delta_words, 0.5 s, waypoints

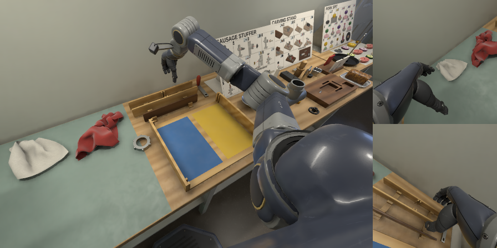R -70 397 615, 0 100 -1, -50 1 87, 64, tips 15 8 124, 21 86 125, 4 87 125, -12 86 122, -28 86 109. L -537 323 136, 0 100 0, 50 0 -87, 96, tips 15 12 123, 21 -106 124, 4 -106 125, -13 -107 122, -28 -104 102. Base. Head -30 50. Camera 1437, 0 77 64, 100 0 0

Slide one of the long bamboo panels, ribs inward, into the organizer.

R left 66 down 63 away 26 ccw 1 close 17t500509500i500490500m500490500r500491500l500493500 L right 0 B500500500
